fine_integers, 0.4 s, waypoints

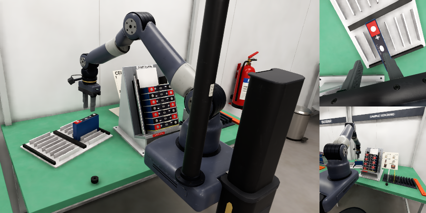R 614 181 175, -2 5 -100, 97 22 -1, 44. Base. Camera -484 636 704, 71 -58 -40, -60 -80 8
61447,18132,17502,-19307,-24215,-362,4405,0,0,0

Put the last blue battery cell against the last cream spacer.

63650,19007,14844,-17904,-25773,-39,4405,1,-78,0
